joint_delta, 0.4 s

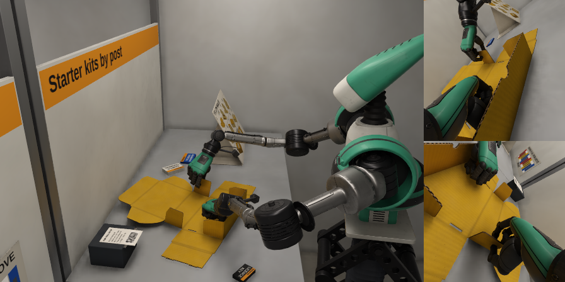R joints 55 25 -39 66 69 -68 -65, 626 -136 45, 26 -6 -96, 21 98 -1, 0, tips 17 35 107, 22 49 107, 6 46 69, -10 40 59, -21 40 53. L joints 80 45 -103 102 56 -23 23, 498 35 4, 12 -15 -98, -61 77 -19, 6, tips 16 -18 106, 20 -35 72, 6 -43 74, -10 -40 66, -21 -39 60. Torso joints 298. Base. Camera 190 1163 809, 26 -89 -38, -96 -28 0

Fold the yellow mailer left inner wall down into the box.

R420571502694440550575500t501510495i499495496m500500497r500501499l500502498 L488498497488495518498502t500502501i500500501m500500500r500500500l500500500 B500500500
